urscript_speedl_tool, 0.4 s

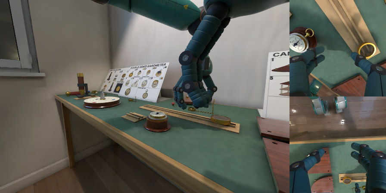R 104 20 112, 0 100 0, -74 0 67, 63, tips 0 -40 145, 12 39 146, -12 39 147. L 158 78 334, -1 100 0, 99 1 13, 62, tips 0 40 146, 12 -39 146, -12 -39 147. Base. Camera 153, 0 17 99, 100 0 0

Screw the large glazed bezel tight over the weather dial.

speedl(in_tool([0.000, 0.000, 0.000, 0.00, 0.00, 0.00]), a=5) # right
rq_move(127) # right
set_thumb([0.000, 0.000, 0.000]) # right
set_index([0.000, 0.000, 0.000]) # right
set_middle([0.000, 0.000, 0.000]) # right
speedl(in_tool([-0.027, 0.176, 0.032, 0.00, 0.00, -1.33]), a=5) # left
rq_move(129) # left
set_thumb([0.000, 0.000, 0.000]) # left
set_index([0.000, 0.000, 0.000]) # left
set_middle([0.000, 0.000, 0.000]) # left
set_base([0.000, 0.000, 0.000])
